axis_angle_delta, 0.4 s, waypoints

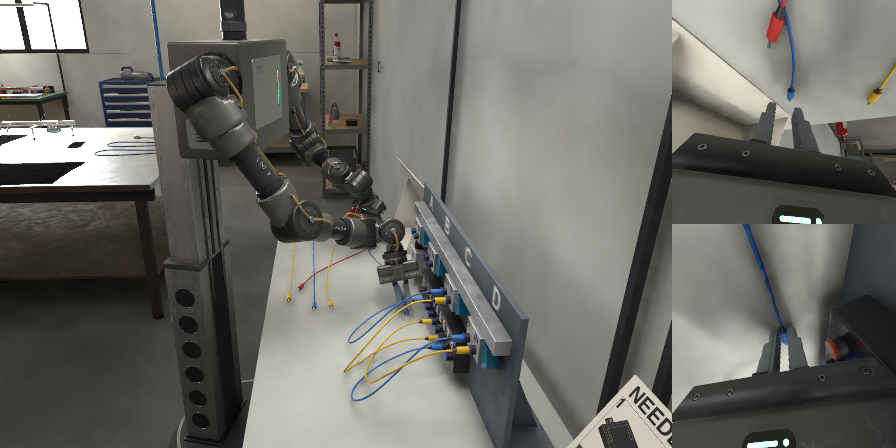R 517 -59 19, 27 -36 -89, 96 21 21, 12. L 374 412 72, 25 47 -84, -88 48 1, 24. Base. Camera 580 -1268 731, -19 91 -37, 98 21 0

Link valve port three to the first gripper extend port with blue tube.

right position: 0.0 0.0 0.0; rotation: 0.91 -0.40 -0.07 0.1; gripper: 0.0
left position: -0.7 -6.8 -0.6; rotation: -0.45 0.28 -0.85 12.6
base: 0.0 0.0 0.0
